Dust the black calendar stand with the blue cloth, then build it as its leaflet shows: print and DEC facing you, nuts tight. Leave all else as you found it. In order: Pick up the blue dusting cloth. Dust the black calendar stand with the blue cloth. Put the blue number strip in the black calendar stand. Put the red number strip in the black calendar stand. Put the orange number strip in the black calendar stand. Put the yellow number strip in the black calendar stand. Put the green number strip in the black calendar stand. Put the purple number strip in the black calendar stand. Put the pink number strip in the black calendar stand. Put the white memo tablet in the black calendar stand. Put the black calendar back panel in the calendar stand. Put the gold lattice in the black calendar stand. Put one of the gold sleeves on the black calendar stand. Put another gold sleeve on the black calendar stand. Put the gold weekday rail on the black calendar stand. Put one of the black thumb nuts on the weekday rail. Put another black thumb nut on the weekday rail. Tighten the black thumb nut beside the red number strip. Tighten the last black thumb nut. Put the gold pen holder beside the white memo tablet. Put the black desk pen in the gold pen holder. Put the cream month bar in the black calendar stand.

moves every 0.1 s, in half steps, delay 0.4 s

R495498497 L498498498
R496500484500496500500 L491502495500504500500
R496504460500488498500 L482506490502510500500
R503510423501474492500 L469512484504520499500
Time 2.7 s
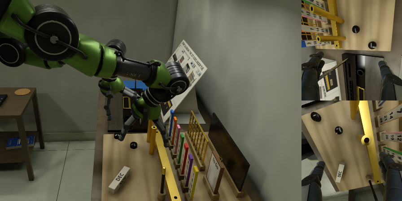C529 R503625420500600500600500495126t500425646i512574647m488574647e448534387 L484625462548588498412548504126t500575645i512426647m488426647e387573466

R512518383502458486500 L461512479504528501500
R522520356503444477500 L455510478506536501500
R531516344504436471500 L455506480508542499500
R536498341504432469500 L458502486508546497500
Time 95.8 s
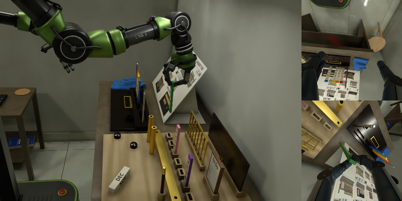C529 R527598480482593533418468547013t500493645i512508646m488538647e445553435 L411613545547588507485500599126t500572646i512429647m488429647e306540504

R404526625505498503500
R375528590503496504500
R364532555500494502500
R385536526
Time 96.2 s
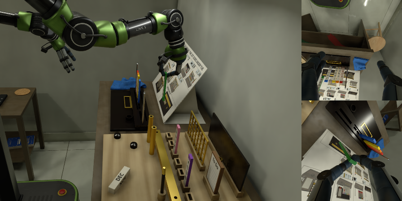C529 R522600507480591537419464546013t500493644i512508646m488538647e447546447 L411613545547588507485500599126t500572646i512429647m488429647e306540504

R416542508
R454532500
R477520497
hold
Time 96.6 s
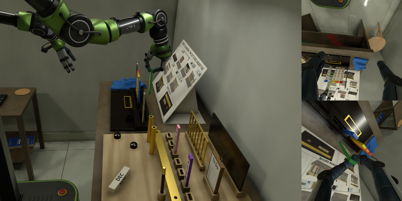C529 R506605524478590537419462544013t500493644i512508646m488538647e439549453 L411613545547588507485501599126t500572646i512429647m488429647e306540504

hold
hold
hold
hold
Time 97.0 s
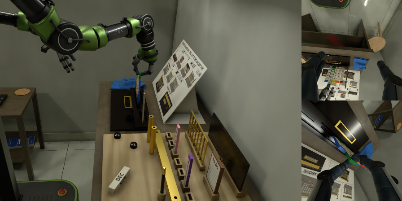C529 R495610525478590537418462544013t500493644i512508646m488538647e432554451 L411613545547588507485501599126t500572646i512429647m488429647e306540504

hold
R499498496
hold
hold
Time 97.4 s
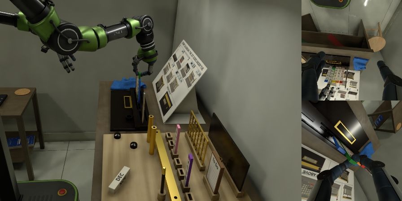C529 R495611525477590537418462543013t500493644i512508646m488538647e432554451 L411613545547588507485501599126t500572646i512429647m488429647e306540504

R497500496500502498500
R498504498499504496500
R496506499499506496500
R498508498499504496500
R498506498
R500506498
R498506498
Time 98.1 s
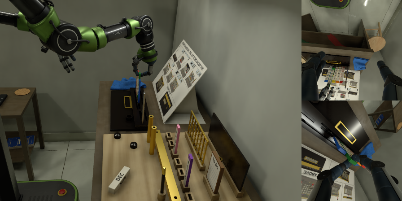C529 R495611525479590537419463544013t500493644i512508646m488538647e432554451 L411613545547588507485501599126t500572646i512429647m488429647e306540504

hold
R498504498
R498504498
R500508498
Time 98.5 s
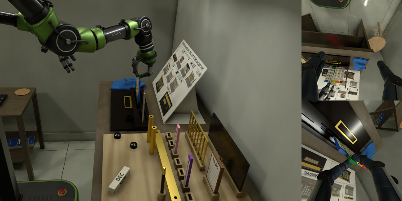C529 R495613525480591537419464546013t500493644i512508646m488538647e431555451 L411613545547588507485501599126t500572646i512429647m488429647e306540504

R500508498
R500512498
R498512498
R498514498
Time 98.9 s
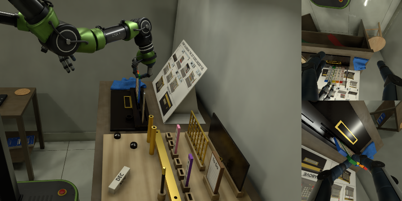C529 R495614525480591537419464546013t500493644i512508646m488538647e431555451 L411613545547588507485501599126t500572646i512429647m488429647e306540504

R497514496
R497514496
R500512498
R500508498
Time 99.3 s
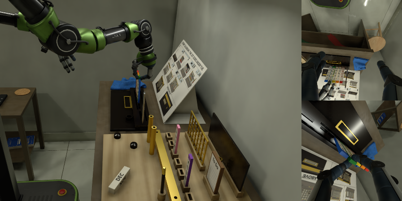C529 R495616525480591537419464546013t500493644i512508646m488538647e431555451 L411613545547588507485501599126t500572646i512429647m488429647e306540504

hold
R500498498
R498498498
hold
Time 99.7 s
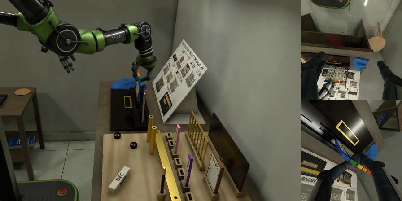C529 R495618525480591537419464546013t500493644i512508646m488538647e431555451 L411613545547588507485501599126t500572646i512429647m488429647e306540504

hold
hold
hold
R497500496t500501500i500496498
Ri500498499
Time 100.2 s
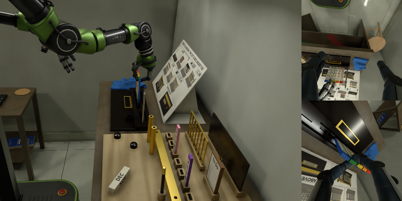C529 R495618525480591537419464546013t500493644i512508646m488538647e431555451 L411613545547588507485501599126t500572646i512429647m488429647e306540504

Rt500500499i500499500
Rt500499500i500500499m500502500
Rt500497500i500501500m500504500
R498498498t500496500i500503500m500505500
R498492498t500485500i500514500m500509500
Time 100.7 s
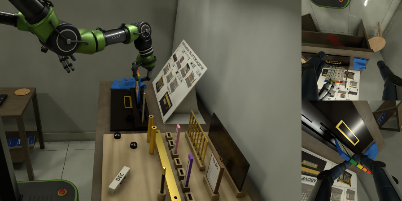C529 R495618525480591537419464546015t500492645i512510646m488538647e431555451 L411613545547588507485501599126t500572646i512429647m488429647e306540504

R499470496t500472500i500527499m500516500
R502448488t500474501i500525500m500515500
R513440450i500516500m500509500
R525448406t500494500m500500499
R536458368m500496500
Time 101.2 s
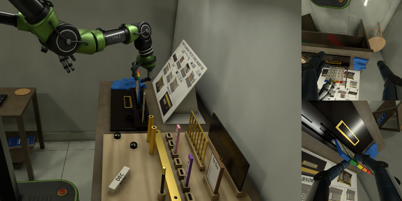C529 R495617525480591537419464546031t500483645i512517647m488545647e431555451 L411613545547588507485501599126t500572646i512429647m488429647e306540504

R541466347500498502500m500494500
R544470338m500494500
R546474336m500493500
R546476336500498502500m500493500
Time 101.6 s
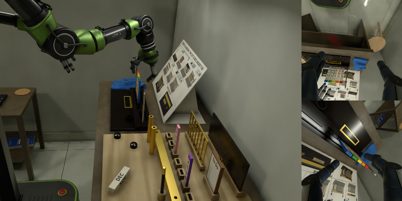C529 R498608514481591537419464546067t500462645i512537647m488554647e430558444 L411613545547588507485501599126t500572646i512429647m488429647e306540504

R548480336500496502500m500492500
R548484336m500492500
R550490335500496502500m500493500
R548496336500496502500
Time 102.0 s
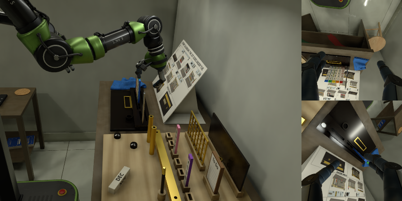C529 R505605492480590538419463545064t500462645i512537647m488548647e429562435 L411613544547588507485501599126t500572646i512429647m488429647e306540504

R548502336
R548504336
R550508337
R552510337
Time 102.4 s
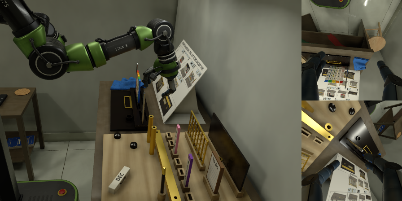C529 R513602466478590538418462543059t500462645i512537647m488539647e430563426 L411613545547588507485501599126t500572646i512429647m488429647e306540504

R554512339
R556514339
R558514340
R557516343
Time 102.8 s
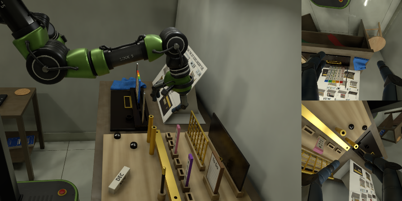C529 R521603441477590538418461542059t500462645i512537647m488538647e434562418 L411613544547588507485501599126t500572646i512429647m488429647e306540504

R555518349
R545524373498500498500
R533526402
R518522441
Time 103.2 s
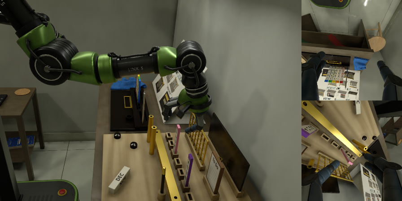C529 R530606415476589538418461542059t500462645i512537647m488538647e442558409 L411613544547588507485500599126t500572646i512429647m488429647e306540504

hold
hold
hold
hold
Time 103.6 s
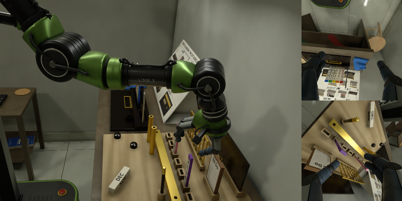C529 R537610396476589538418461542059t500462645i512537647m488538647e451551400 L411613544547588507485500599126t500572646i512429647m488429647e306540504

hold
hold
hold
R501498504
